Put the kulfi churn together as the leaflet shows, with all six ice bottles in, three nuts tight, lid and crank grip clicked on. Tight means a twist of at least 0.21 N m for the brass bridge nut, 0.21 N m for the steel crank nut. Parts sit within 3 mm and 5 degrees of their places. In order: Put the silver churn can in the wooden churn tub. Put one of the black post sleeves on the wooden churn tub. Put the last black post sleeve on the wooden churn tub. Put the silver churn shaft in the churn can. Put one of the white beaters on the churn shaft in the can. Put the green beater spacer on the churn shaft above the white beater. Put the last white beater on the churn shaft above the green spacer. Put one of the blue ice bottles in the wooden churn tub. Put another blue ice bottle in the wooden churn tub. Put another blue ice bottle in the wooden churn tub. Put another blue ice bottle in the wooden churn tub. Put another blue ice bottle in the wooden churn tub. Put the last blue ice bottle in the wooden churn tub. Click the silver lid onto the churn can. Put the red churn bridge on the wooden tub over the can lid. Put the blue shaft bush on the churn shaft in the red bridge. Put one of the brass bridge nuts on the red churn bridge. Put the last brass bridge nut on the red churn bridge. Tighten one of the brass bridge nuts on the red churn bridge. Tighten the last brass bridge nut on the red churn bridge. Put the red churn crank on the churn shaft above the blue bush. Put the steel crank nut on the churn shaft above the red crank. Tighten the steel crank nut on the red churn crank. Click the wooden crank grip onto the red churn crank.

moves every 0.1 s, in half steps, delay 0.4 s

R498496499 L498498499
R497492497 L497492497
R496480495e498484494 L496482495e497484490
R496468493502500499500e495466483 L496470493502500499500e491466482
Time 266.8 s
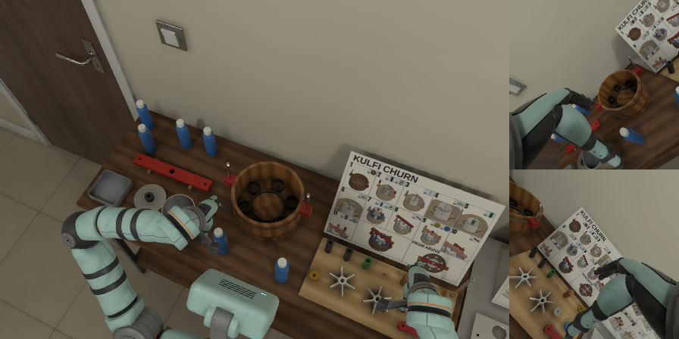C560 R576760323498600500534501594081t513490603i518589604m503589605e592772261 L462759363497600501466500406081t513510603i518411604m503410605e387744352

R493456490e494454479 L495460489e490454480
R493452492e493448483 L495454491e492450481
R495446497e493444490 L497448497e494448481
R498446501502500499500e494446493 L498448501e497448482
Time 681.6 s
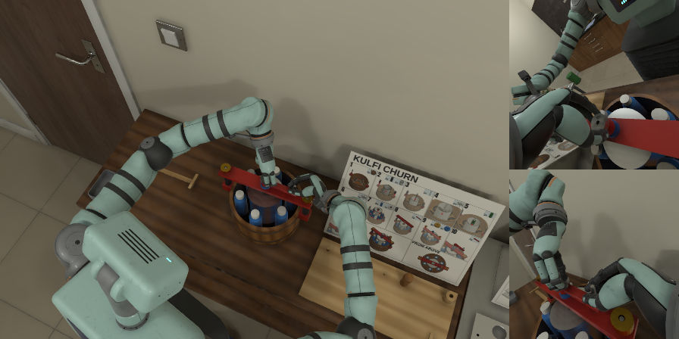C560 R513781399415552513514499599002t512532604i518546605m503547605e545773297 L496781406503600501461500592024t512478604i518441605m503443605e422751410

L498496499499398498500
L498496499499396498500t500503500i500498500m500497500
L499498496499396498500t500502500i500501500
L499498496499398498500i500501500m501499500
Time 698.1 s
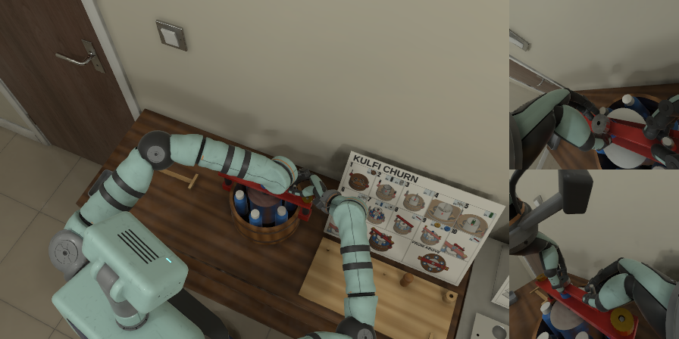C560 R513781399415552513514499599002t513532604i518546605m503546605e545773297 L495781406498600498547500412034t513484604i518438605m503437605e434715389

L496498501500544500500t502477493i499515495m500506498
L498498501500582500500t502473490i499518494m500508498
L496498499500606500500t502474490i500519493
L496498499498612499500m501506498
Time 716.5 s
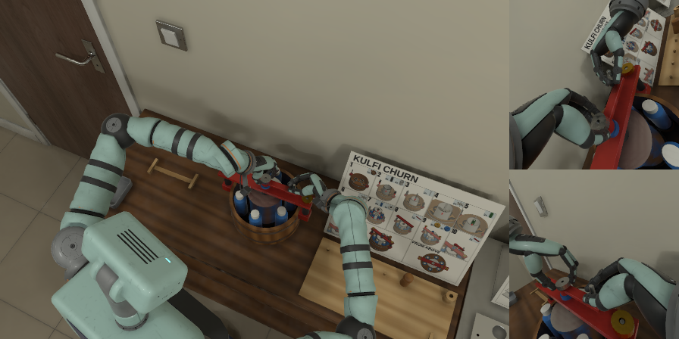C560 R513780399415552513514499599001t512533604i518546605m503547606e545772297 L495782407498600502417500444025t515479604i518439606m502443605e403732415

Rt500499500 Lt499503500
Li500501500
R498498499 L499496498
Rt500499500m500499500
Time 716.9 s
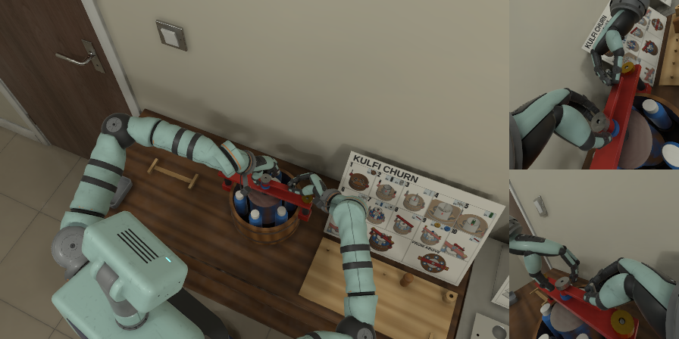C560 R513780399415552513514499599000t513535604i518546605m504548605e545772297 L495782407498600502417500444037t514485604i518434606m502437605e403732415

Rt500499500
Rt500499501
hold
Lt499498500i500502500m500501501
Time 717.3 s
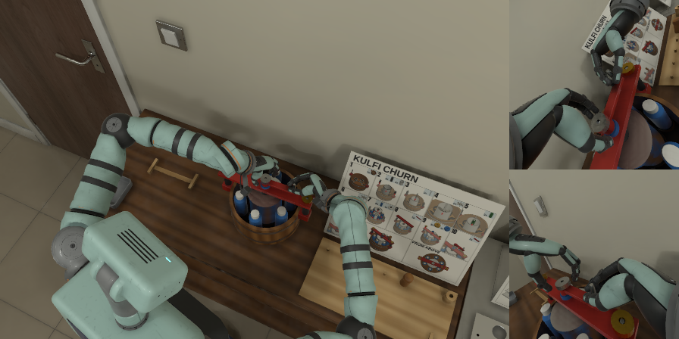C560 R513780399415552513514499599001t513533604i518546605m504547605e545772297 L495782407498600502417500444042t513488604i518433605m503434605e403731414

Lt499492500i500508500m500506501
L499496498t500488500i500513500m500511500
Lt500488500i500512500m500512500
Rm499500501 Lt500494500i500501500m500506500
Lt500499500i500502499
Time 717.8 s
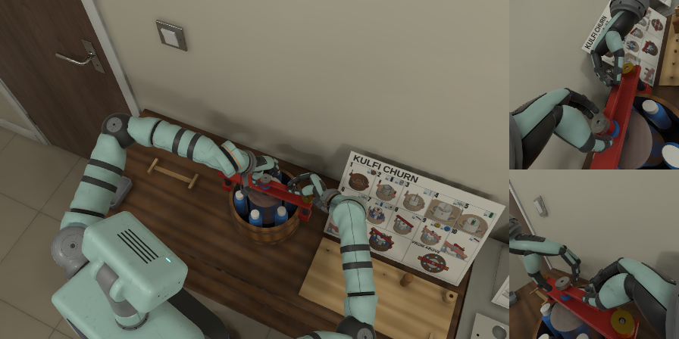C560 R513780399415552513514499599002t513532605i518546605m504546605e545772297 L495782407498600503417500444041t513488604i518434606m503434605e403731414

Rm499501501 Lt501489497i499511497m500502498
Lt503476492i499520494m500507497
Lt504466485i498527490m500511495
Rm500502500
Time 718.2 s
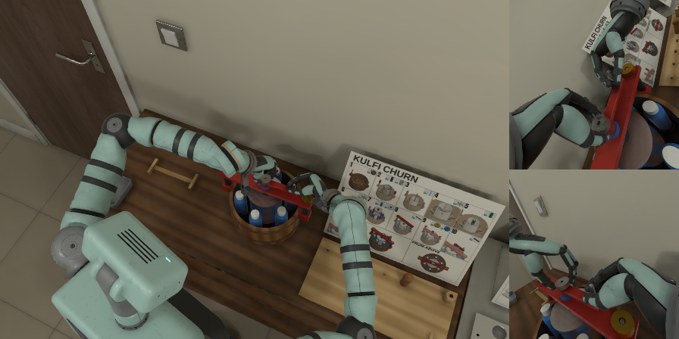C560 R513780399415552513514499599002t513532605i518546605m504546605e545772297 L495781407498600503417500444025t512480605i518442606m503444606e404731414

Lt504466485i496526489m501510496
R499498498 Lt505469487i490521491
Lt505472489i491520492
Rm501500500 L497498503500500500500t507474490i498519493m502511496
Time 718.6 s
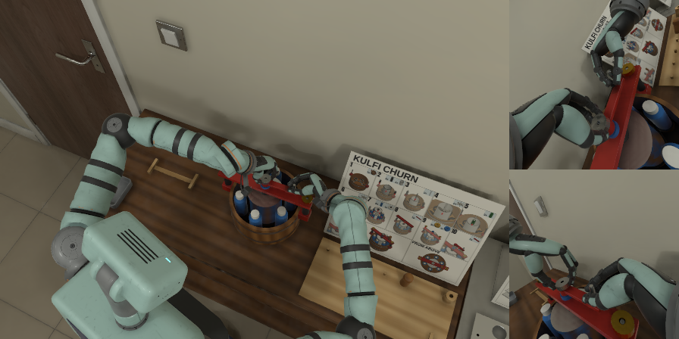C560 R513780399415552513514499599001t513532605i518546605m503545605e545772297 L495782407498600503417500444020t513478604i524445606m503446605e404731414

R498498501m501499500 Lt506475491i503519494m501509497
Rm500499500 Lt505478492i501517494m501508497
Rm500498500 Lt503479493
Lm500507497
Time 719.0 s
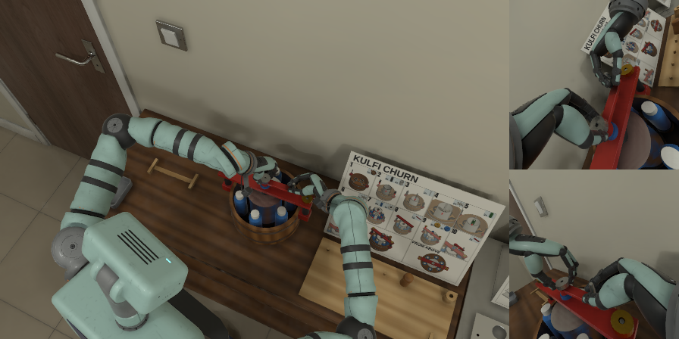C560 R513780399415552513514499599003t513532605i518546605m503549606e545772297 L496782406498600503417500444022t511479605i515444606m503444605e404731414

Lt503476492i498517494m500508497
Lt504473491i498519494
Rm500498499 L498498499500506500500t504472490i498519493m500509497
L498496501500516500500
Rm499498499 L496496501500520500500t504473490
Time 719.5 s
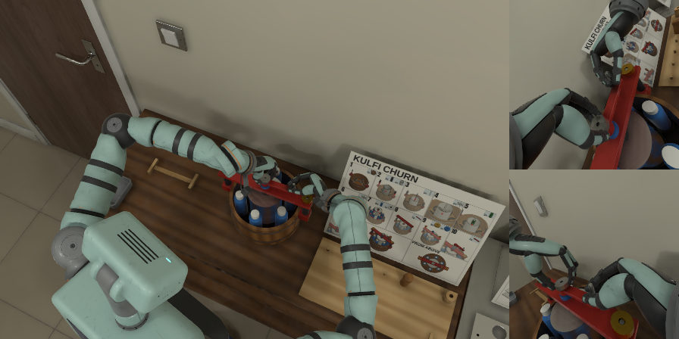C560 R513780399415552513514499599002t513532605i518546605m504547606e545772298 L495782407498600502417500444022t512479605i518444606m503445605e403731414

Rm499498499 L496498501500520500500
R497498497 L498498499500512500500t502475491m501508497
L498498499500504500500
Rm500499499
Lt500475491i501518493m501507497
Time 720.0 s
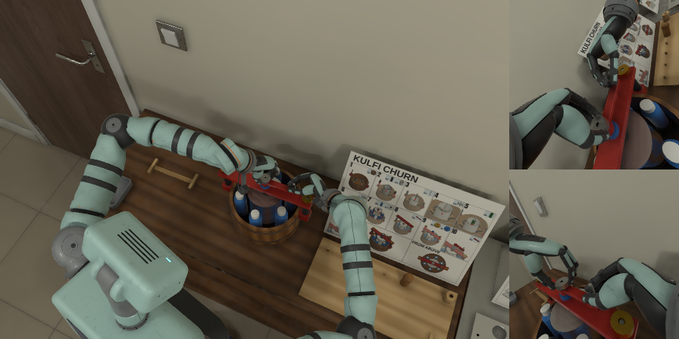C560 R513780399415552513514499599002t513532605i518546605m504547606e545772298 L495782407498600502412500452022t513479605i516444606m503445605e402733415

hold
Rt500500499 L496496499500510500500
L496496499500520500500t500474490i499519493
Rt500501499m501500500 L496496499500518500500t500473490i498521493m501508497
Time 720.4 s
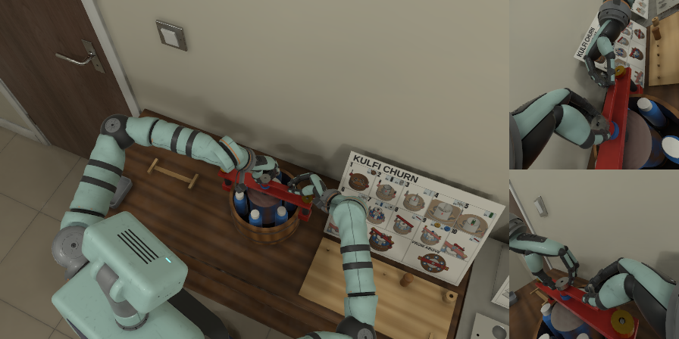C560 R513780399415552513514499599002t513532605i518546605m503546605e545772297 L496782407499600502410500457022t514479605i516444606m503446605e402734416

hold
Lt498472489i499522492m501509496
Rt499503500m500501501
Lt497474490i500521492m501508496
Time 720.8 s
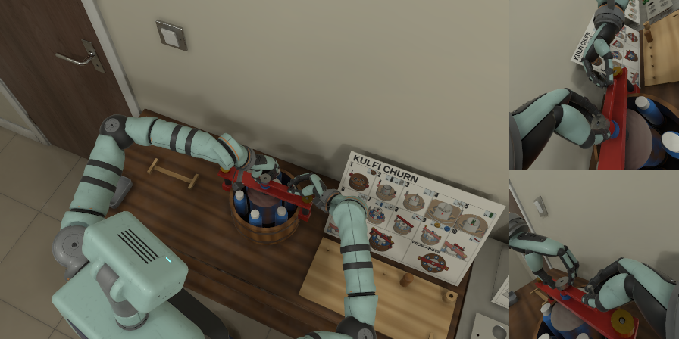C560 R513780399415552513514499599003t513530604i518546605m503545604e545772297 L495782407499600503406500465022t515479604i518443606m503445605e401735416

L497496497500506500500
R498498499 L497498497500512500500
Rt499504498 L498496499500510500500
R498498501m499501500 L498496499500506500500t496472489i500522492m500509497
hold
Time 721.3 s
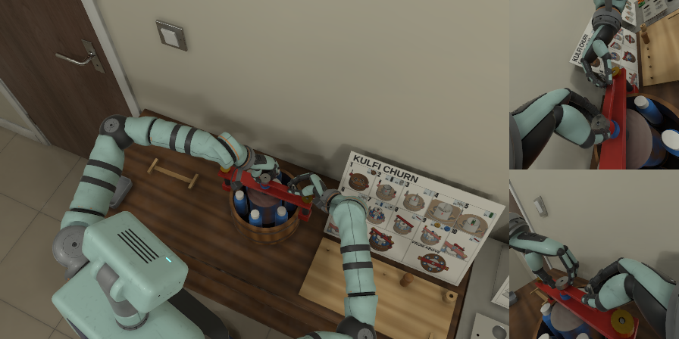C560 R513780399415552513514499599003t513530605i518546605m504546605e545772297 L495781407499600503406500467022t515479604i518443606m504445605e400736416

Rt499504499
hold
Rt500505499m500501501
Rm500502501 L497498497500508500500t495474490i498521492
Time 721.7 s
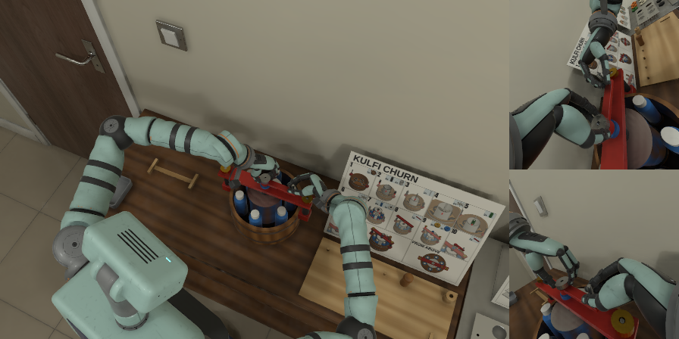C560 R513780399415552513514499599003t513531605i518546605m504546605e545772297 L495782407499600503404500472022t515479604i517443606m503445605e400737417

L497498497499514498500
Rt500505499
L496496499500506500500
Rm500501501
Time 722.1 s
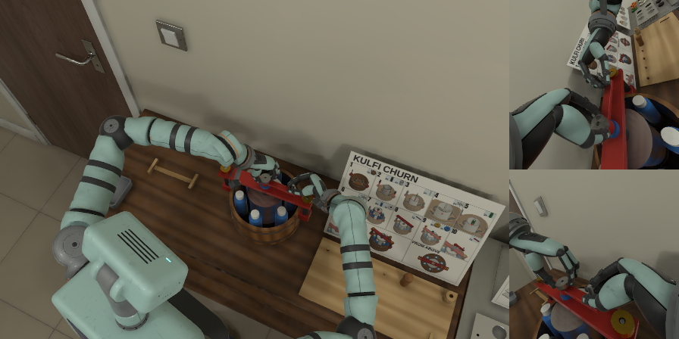C560 R513780399415552513514499599003t512531605i518546605m503546605e545772297 L495782407499600503404500472021t515478604i519443606m503445605e400737417

R498496499
Lt494474490
R498498501 L498498499500496500500t497482495i500515496m501506498
L498498499500482500500t498494499i500505499m500502499
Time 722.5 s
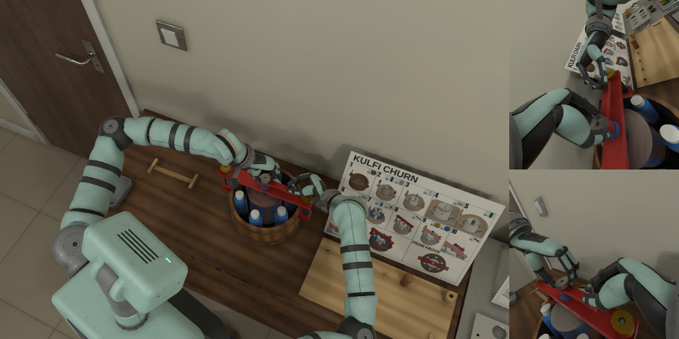C560 R513780399415552513514499599002t513532605i518546605m503547605e545772297 L495782407500600503402500478022t515478604i516443606m502445605e399738417

L498498499500472500500t500501500i500499500m500499500
L498498499500480500500t500501500i500499500m500499500
Lt500501500i500498500m500498500
Rm500499500 Lt500502500i500498500m500498500
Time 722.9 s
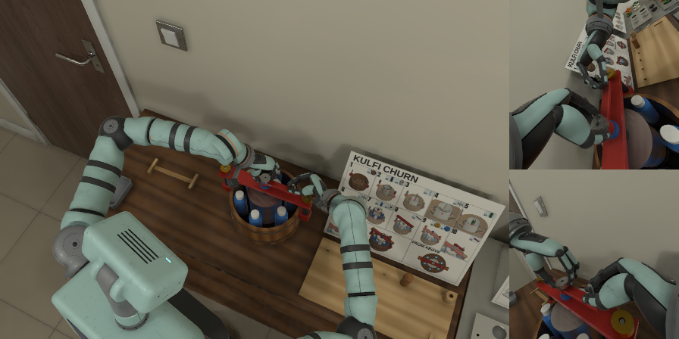C560 R513780399415552513514499599002t513532605i518546605m503547605e545772297 L495782407500600503403500475022t515479605i516443606m502445605e399738417

Lt500506499i500494499m500493499
Rt501502499 Lt499508500i500491499m501490500
Rt501501499m500499500 Lt499506500i501494499m501492500
Rt501500500 Lt499503500
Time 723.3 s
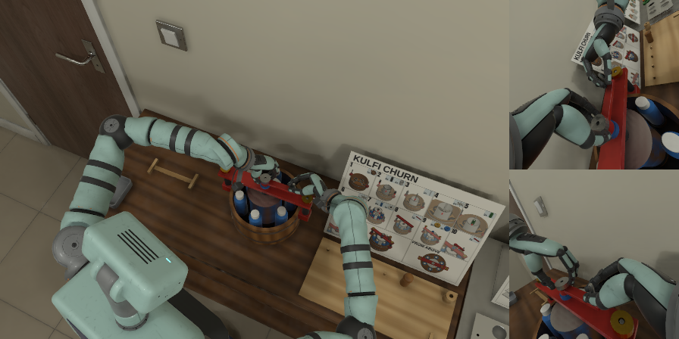C560 R513780399415552513514499599001t512534604i518546605m503548606e545772297 L495782407499600503407500464027t515481605i517440606m502443605e400735416

Rt500496500i500503501m500503500 L498490499t499502500i501499500m501498500
Rt500489500i500509501m500510500 L496468499500502500500t499502500i500499500m500498500
R499492498t500483500i500514500m500514499 L484450503500504500500m500498500
R513470494t500481501i500517500m500519499 L451456512500510500500
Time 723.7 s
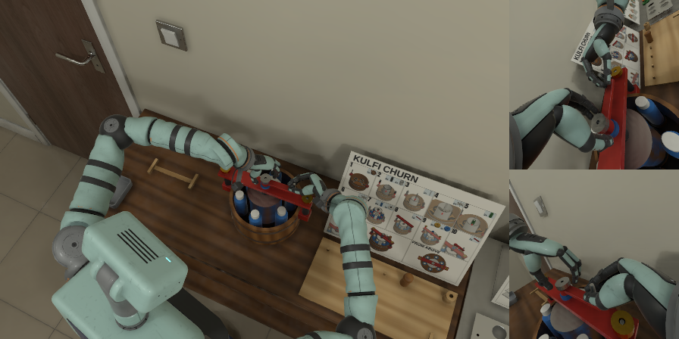C560 R513780399415552513514499599000t513535604i518546605m503547606e545772297 L495782407499600502407500464042t514488605i517433605m503434605e400735416

R530456487498502499500t500482500i500517499m500518499 L416472520500516500500
R548478471493510490500t500488500i500511500m500511500 L399486526500518500500
R563510459488516481500 L396490529501516502500
R571528450484518475500 L398488530501516502500
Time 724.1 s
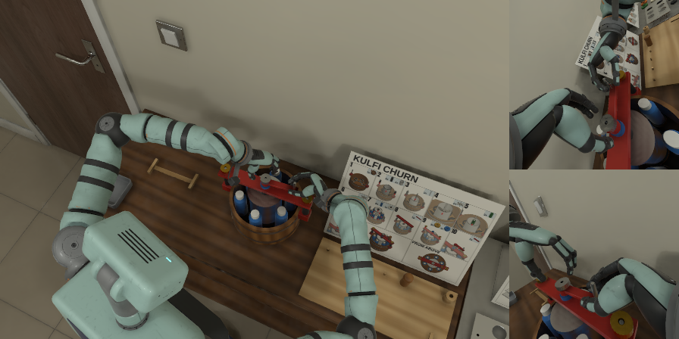C560 R514779399415552512514499599022t513523604i518557606m503557605e545772297 L493775408499600503406500466045t513490605i517432605m503432605e399733416

R576536448484520473500 L401484533499518502500
R578536448484522473500 L401484533499518502500
R578536448484522473500 L401484531499516502500
R578536446484522473500 L398486530498516501500
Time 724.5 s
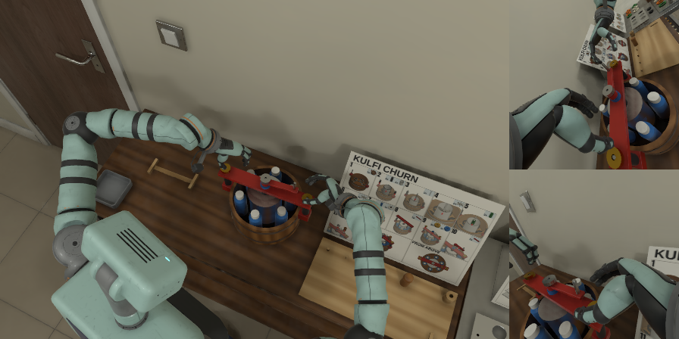C560 R526777392422561516523504597050t513508604i518570605m503571605e548766291 L471772414500600503402501478046t513490605i517432605m503431605e378733417

R574538447484520473500 L400486529500516500500
R572536447484520473500 L409486525501514502500
R572536447484522473500 L422488519499512502500
R578536448482522474500 L442492515499510502500
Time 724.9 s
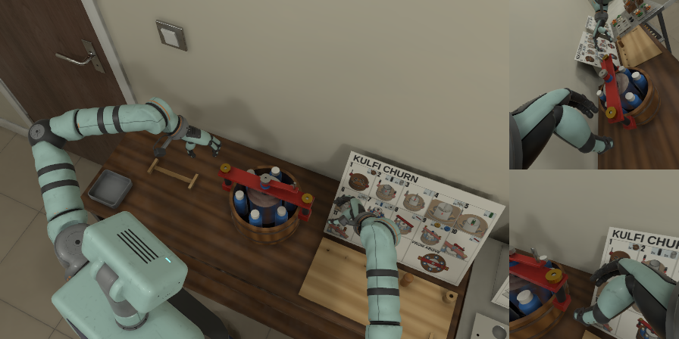C560 R545787381439577519540509591051t513508604i518570605m503571605e551761279 L450769421500600503400500491046t513490605i517432605m503431605e356734412

R580536447482522474500 L463492509501506502500
R576536448484522473500 L482496503
R572538447484520473500
R571540450484520473500
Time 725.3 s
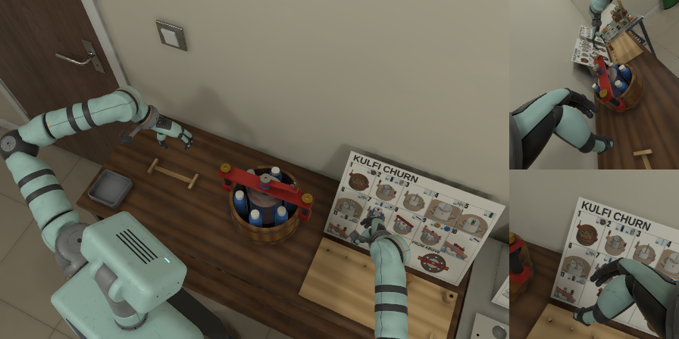C560 R562796369458589517557510582051t513508604i518570605m503571605e552758270 L431767426501600503400501501046t513490605i517432605m503431605e341732403

R569538452484522473500
R564534456486520475500
R555530461488516481500e501504502
R538518474492512486500
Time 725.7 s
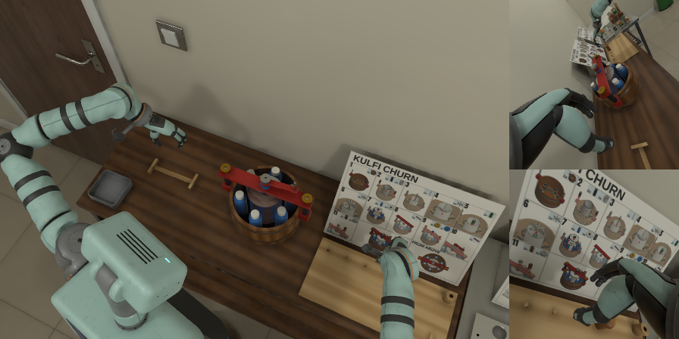C560 R581805357479597511571508570051t513508604i518570605m503571605e552757265 L428766427500600503400500503046t513490605i517432605m503431605e338731401

R521508487495506489500
R508502493496502495500 L498496499
hold
hold
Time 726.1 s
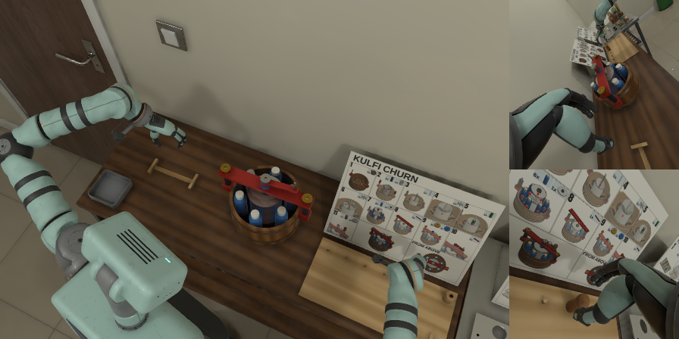C560 R595813348496600503580502560051t513508604i518570605m503571605e551757264 L428766427500600503400500503046t513490605i517432605m503431605e338731401

R498502499t500502500
R498526499t500505501i500495500m500495501
R499550498t500505500m500495500
R502554499m500495500
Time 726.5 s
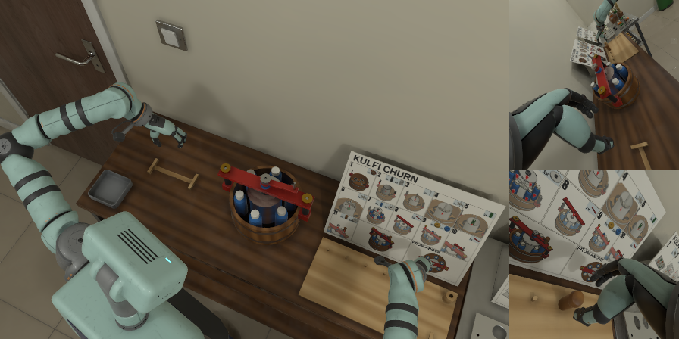C560 R597814347499600500581501558051t513508604i518570605m503571605e551758264 L428766427500600503400500503046t513490605i517432605m503431605e338731401

R502544499t500508499i500496499
R499524498t500501500i500499500m500499500
hold
Ri500501500
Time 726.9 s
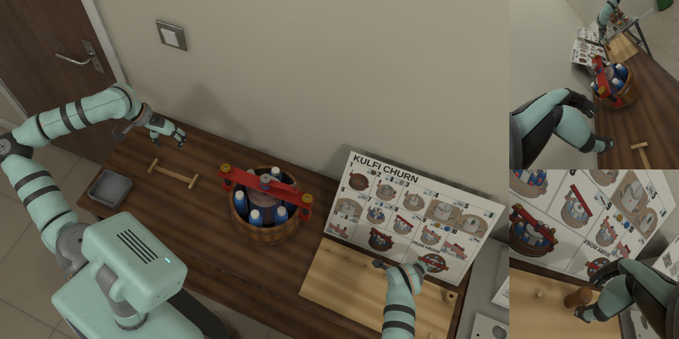C560 R597821347499600500581501558042t513512605i518566606m503567605e551761265 L428766427500600503400500503046t513490605i517432605m503431605e338731401

Ri500501500
hold
R500496500
Rt500505500i500495500m500495500
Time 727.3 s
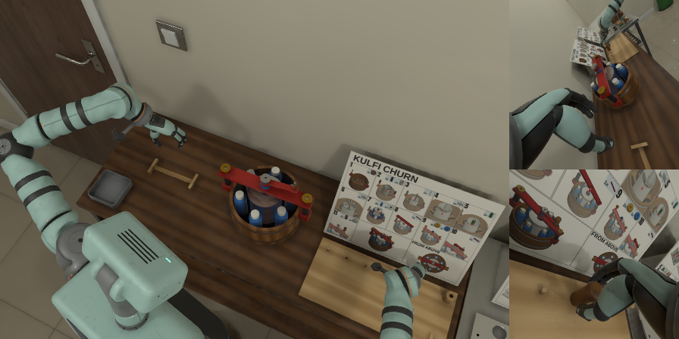C560 R597826347499600500581501558039t513514604i518565605m503566605e551764266 L428766427500600503400500503046t513490605i517432605m503431605e338731401

hold
Ri500495500m500495500
Rt500504500i500495500m500495500
Rt500504500i500495500m500495500
Ri500495500m500495500
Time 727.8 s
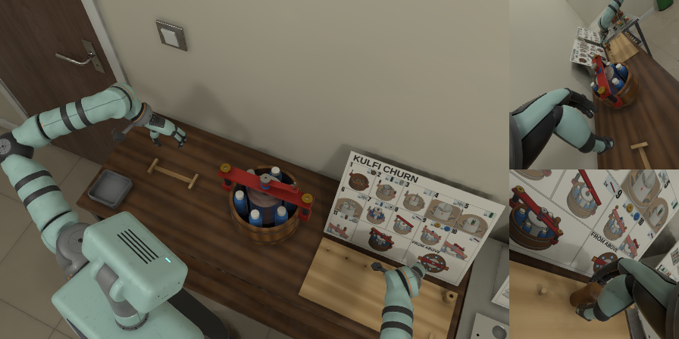C560 R598826347499600500581501558035t513515604i518563605m504563605e551764266 L428766427500600503400500503046t513490605i517432605m503431605e338731401

Rt500504500i500495500m500495500
Rt500499500i500497500m500495500
Ri500500499m500495500
Rt500502500i500498500m500500499
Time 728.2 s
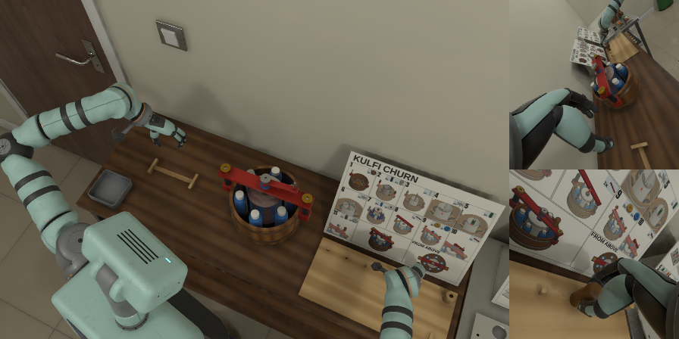C560 R598826347499600500581501558024t513520604i518557605m504557605e551764266 L428766427500600503400500503046t513490605i517432605m503431605e338731401

Rt500511498i500494499m500499499
Rt501518495i499489497m500497498
Rt501515496i499491497
Ri499490497m500495499
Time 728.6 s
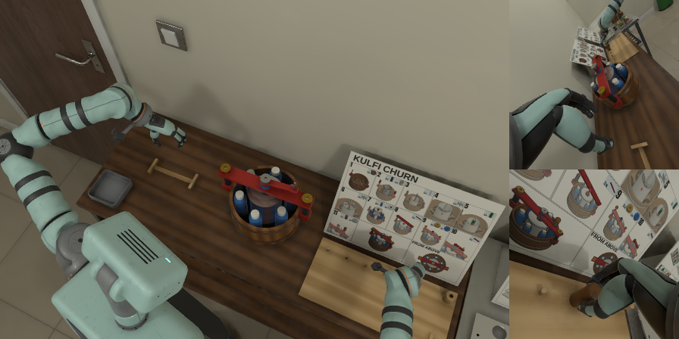C560 R598826347499600500581501558022t513519605i518555605m504553605e551764266 L428766427500600503400500503046t513490605i517432605m503431605e338731401

hold
R499496498
hold
hold
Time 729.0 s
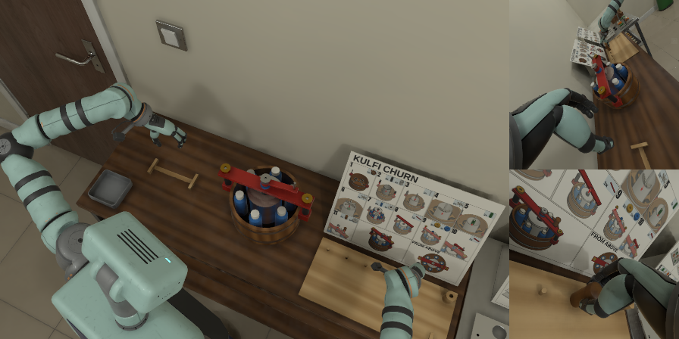C560 R598826347499600500581501558019t513522604i518555605m503553605e551764266 L428766427500600503400500503046t513490605i517432605m503431605e338731401

R499478498
R499458498
R495436504500494500500
R486420510500488500500
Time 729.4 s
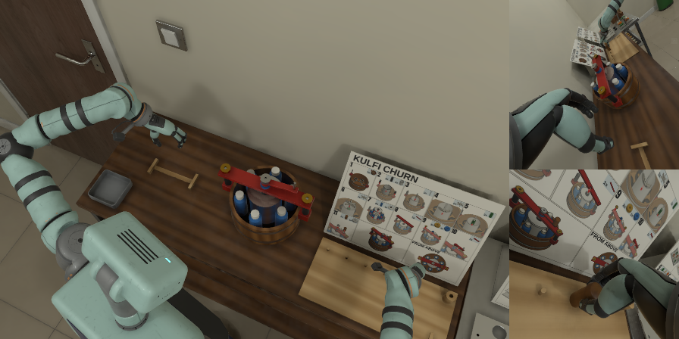C560 R598826347499600501581501558019t513522604i518554606m503553605e551764266 L428766427500600503400500503046t513490605i517432605m503431605e338731401

R461422522500484500500
R437432533500482500500t501515496i500489497
R423440542501482502500m501495498
R418446547501484502500t502517495i499487496
